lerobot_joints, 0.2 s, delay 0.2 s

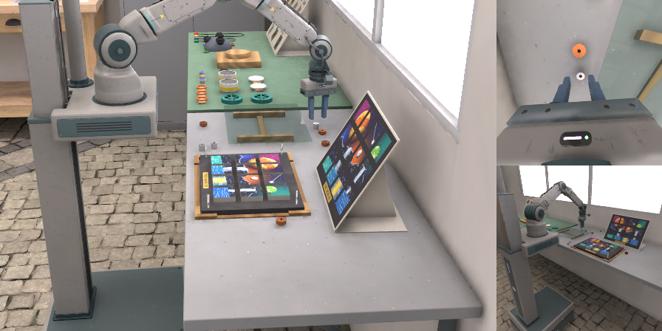R joints -15 60 -19 72 21 51 69, 691 48 50, 0 0 -100, -98 -22 0, 34. Torso joints 611. Base. Camera 228 -2016 822, 10 90 -41, 99 -11 0
{"j1.pos": -15.1, "j2.pos": 60.3, "j3.pos": -18.9, "j4.pos": 72.4, "j5.pos": 21.0, "j6.pos": 50.6, "j7.pos": 68.9, "grip.pos": 31, "t1.pos": 610.6, "forward.pos": 0.0, "left.pos": 0.0, "turn_left.pos": 0.0}

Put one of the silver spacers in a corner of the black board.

{"j1.pos": -14.9, "j2.pos": 60.7, "j3.pos": -18.6, "j4.pos": 72.9, "j5.pos": 21.3, "j6.pos": 49.8, "j7.pos": 68.7, "grip.pos": 31, "t1.pos": 610.6, "forward.pos": 0.0, "left.pos": 0.0, "turn_left.pos": 0.0}
